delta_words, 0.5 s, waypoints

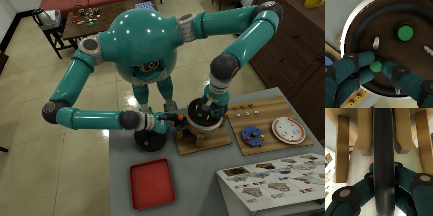R 16 654 324, 83 54 15, -18 0 98, 0, tips 0 14 137, 12 -2 141, -12 -6 141. L 132 583 342, 0 100 1, -74 0 68, 7, tips 0 12 145, 12 -13 147, -12 -12 147. Base. Camera 784, -9 84 53, 99 11 0

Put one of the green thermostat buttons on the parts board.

R left 3 up 1 near 3 tipaway 0t500518484i500483490m500485491 L left 1 up 12 tipaway 0 close 7t500497499i500504498m500503499 B500500500
